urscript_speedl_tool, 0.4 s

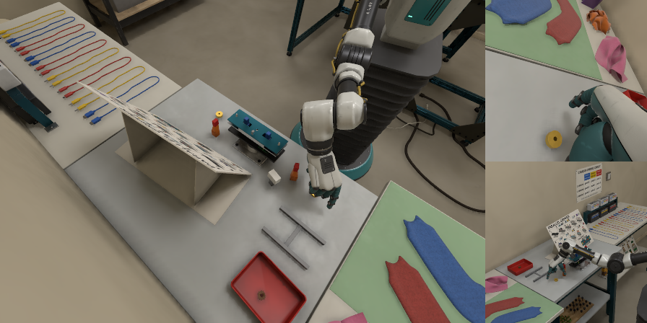R 232 586 252, 1 100 0, 33 0 -94, 72, tips 15 -12 123, 15 105 124, 6 43 76, -10 40 66, -21 39 59. Base. Camera 630, 2 87 50, 100 -2 0

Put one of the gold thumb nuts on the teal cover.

speedl(in_tool([-0.008, 0.006, 0.033, 0.00, -0.02, 0.00]), a=5)
rq_move(123)
set_thumb([0.000, 0.035, 0.004])
set_index([-0.002, -0.046, 0.005])
set_middle([0.000, 0.002, -0.003])
set_ring([0.000, 0.000, 0.000])
set_little([0.000, 0.000, 0.000])
set_base([0.000, 0.000, 0.000])
